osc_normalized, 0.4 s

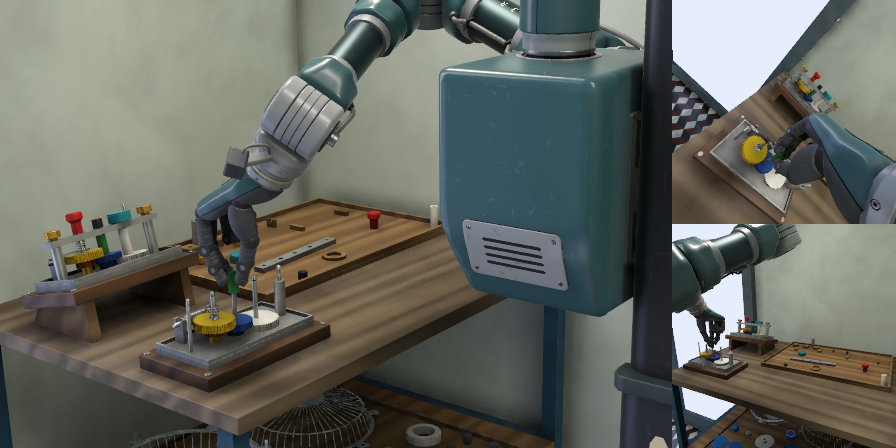R 441 68 103, 2 -6 -100, 99 14 1, 5, tips 14 36 124, 24 55 125, 6 56 125, -10 41 61, -22 40 55. Camera -471 956 518, 62 -74 -27, -77 -64 -3

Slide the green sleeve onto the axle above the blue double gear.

[0.002, 0.003, -0.032, 0.000, 0.000, 0.000, 1.00, 0.000, 0.000, 0.000, 0.000, 0.000, 0.000, 0.000, 0.000, 0.000, 0.000, 0.000, 0.000, 0.000, 0.000, 0.000]
